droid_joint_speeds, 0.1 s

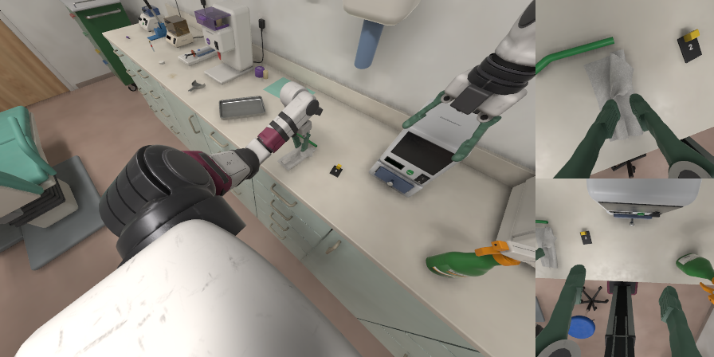R joints 96 4 23 -160 114 -146, 556 0 302, 0 0 -100, -21 -98 0, 100. L joints 34 24 86 36 -108 11, 529 303 68, 17 -19 -97, -5 -98 18, 16. Torso joints 855. Camera 99 50 580, 38 39 -84, 71 -70 0

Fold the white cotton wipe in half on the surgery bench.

[0.03, 0.00, -0.06, 0.00, -0.03, -0.01, 0.00, 0.10, -0.12, -0.21, -0.26, -0.05, -0.38, 1.00, 0.000]
